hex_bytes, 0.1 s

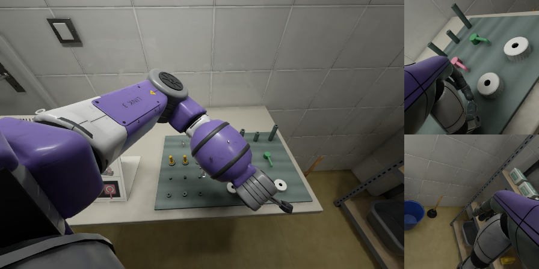R 542 149 -27, 0 100 0, 60 0 80, 96, tips 15 -12 123, 21 106 124, 4 106 125, -13 107 122. L 151 522 254, -6 100 2, -33 0 -94, 0, tips 18 -35 106, 19 -55 108, 7 -44 67, -10 -41 60. Base. Head 37 46. Camera 557, 0 72 70, 100 0 0

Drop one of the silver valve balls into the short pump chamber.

8008008008008008000008008008008008008008008008008008008007707B77957F5801772FFF800800800800800800800800800800800800800800800800800
